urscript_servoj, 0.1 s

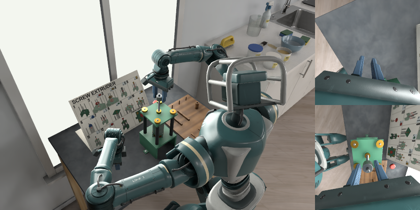R joints 118 2 -83 80 116 -102 -19, 379 68 331, 1 -1 -100, 98 21 1, 38. L joints 115 79 -123 124 -92 80 101, 352 340 85, 1 0 -100, 84 -54 1, 22. Torso joints 356. Base. Camera -268 654 1090, 55 -49 -68, -65 -76 2
servoj([2.0582, 0.0272, -1.4425, 1.3909, 2.0246, -1.7839, -0.3343]) # right
rq_move(167) # right
servoj([2.0067, 1.3861, -2.1455, 2.1699, -1.5976, 1.3957, 1.7607]) # left
rq_move(204) # left
set_torso([0.356])
set_base([0.000, 0.000, 0.0000])

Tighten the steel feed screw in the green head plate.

servoj([2.0429, 0.0235, -1.4258, 1.3914, 2.0085, -1.7985, -0.7715]) # right
servoj([2.0043, 1.3863, -2.1472, 2.1701, -1.6002, 1.3927, 1.7611]) # left
set_torso([0.357])
